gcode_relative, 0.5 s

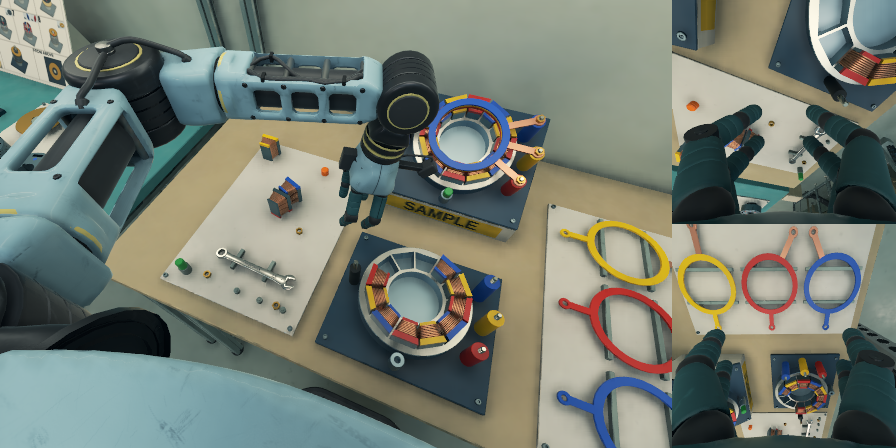R 413 -341 1131, 0 0 -100, -100 0 0, 112, tips 19 -66 131, 19 66 131, -19 66 131, -19 -66 131. L 427 116 1016, -7 20 -98, -93 -38 -1, 42, tips 19 29 131, 19 -29 131, -19 -29 131, -19 29 131. Base. Camera 119 25 1444, 51 21 -83, 38 -93 0

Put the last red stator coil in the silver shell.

T2 G91 G1 X2.3 Y57.1 Z-0.2 A3.2 B2.2 C19.3 S43.6
